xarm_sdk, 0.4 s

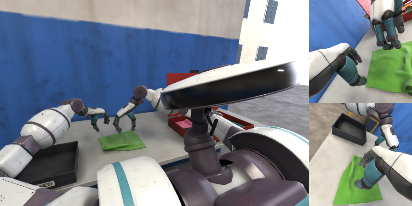R 764 43 946, -6 -9 -99, 29 95 -10, 60, tips 21 18 154, 30 98 155, 6 98 154. L 894 175 936, 22 -20 -95, -56 77 -29, 60, tips 21 -18 153, 30 -98 155, 6 -98 155. Base. Camera -69 235 1361, 87 -40 -28, -41 -91 2
right.set_servo_cartesian([764.4, 42.5, 946.1, -174.2, -1.6, 162.9])
right.set_gripper_position(427)
right.move_thumb(21.3, 17.7, 153.5)
right.move_index(30.0, 98.0, 154.5)
right.move_middle(5.7, 97.8, 154.2)
left.set_servo_cartesian([894.3, 174.9, 935.9, -162.9, 2.9, -143.0])
left.set_gripper_position(427)
left.move_thumb(21.4, -17.8, 153.5)
left.move_index(29.8, -97.8, 154.6)
left.move_middle(5.6, -98.2, 154.8)
base.move(0.0, 0.0, 0.0)

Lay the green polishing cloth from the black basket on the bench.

right.set_servo_cartesian([775.4, 3.6, 949.5, -175.8, -0.8, 146.7])
right.set_gripper_position(423)
right.move_thumb(21.3, 17.3, 153.5)
right.move_index(30.1, 97.5, 154.7)
right.move_middle(5.7, 97.9, 154.2)
left.set_servo_cartesian([878.1, 167.3, 943.0, -166.2, 0.7, -131.5])
left.set_gripper_position(431)
left.move_thumb(21.4, -17.5, 153.6)
left.move_index(30.1, -97.9, 154.6)
left.move_middle(5.5, -98.2, 154.7)
base.move(0.0, 0.1, 0.0)
